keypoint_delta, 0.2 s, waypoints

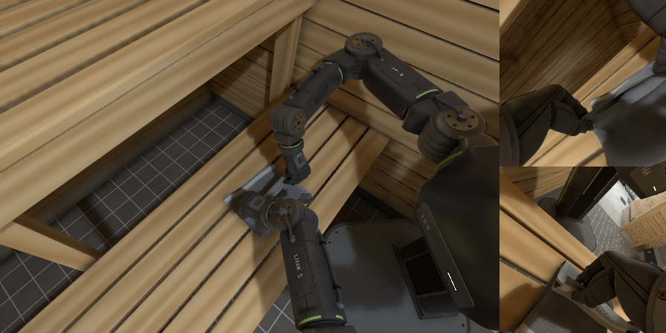R 133 666 376, -20 98 9, 64 20 -74, 4, tips 12 24 105, 19 40 105, 2 39 106, -11 38 102, -23 39 92. L 15 664 270, -11 99 9, 76 14 -63, 2, tips 12 -29 106, 17 -43 106, 4 -43 106, -11 -39 103, -24 -40 92. Camera 756, 1 85 52, 100 -1 0

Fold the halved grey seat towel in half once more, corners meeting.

R483519516505502495499500502t502517495i498491496m501494497r500500500l500500500 L482521518495499503502500498t502480493i499512496m500505497r500499500l500500500
